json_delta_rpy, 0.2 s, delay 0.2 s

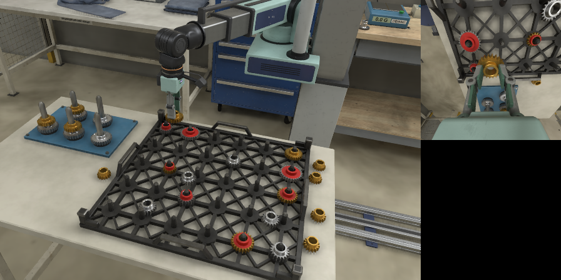R 303 611 148, -1 0 -100, 0 100 0, 32. Base. Camera -51 1482 736, 20 -77 -60, -96 -28 4

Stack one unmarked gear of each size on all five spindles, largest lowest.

{"arm": {"position": {"x": 47.8, "y": -5.6, "z": 9.2}, "grip": 0.17}}
